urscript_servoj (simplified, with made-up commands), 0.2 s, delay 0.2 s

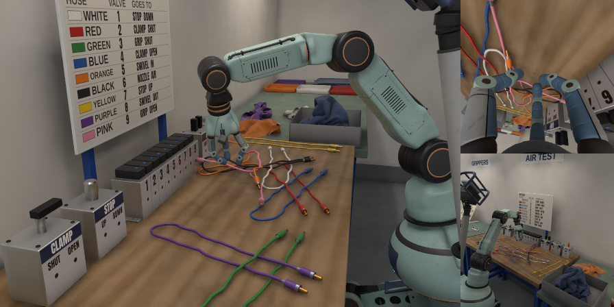R joints -25 22 70 -20 86 39, 508 149 96, -4 -30 -95, 98 -18 2, 21, tips 0 -34 147, 10 6 146, -8 5 147. Torso joints 73. Base. Camera 179 1203 461, 28 -91 -30, -96 -29 -1
servoj([-0.4408, 0.3842, 1.2178, -0.3537, 1.5018, 0.6780])
rq_move(218)
set_thumb([0.000, -0.034, 0.147])
set_index([0.010, 0.006, 0.146])
set_middle([-0.008, 0.005, 0.147])
set_torso([0.073])
set_base([0.000, 0.000, 0.0000])

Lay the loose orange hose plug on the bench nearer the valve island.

servoj([-0.3448, 0.3601, 1.2308, -0.1863, 1.5538, 1.2354])
set_thumb([0.000, -0.033, 0.147])
set_middle([-0.008, 0.005, 0.146])
set_base([0.000, 0.000, 0.0002])
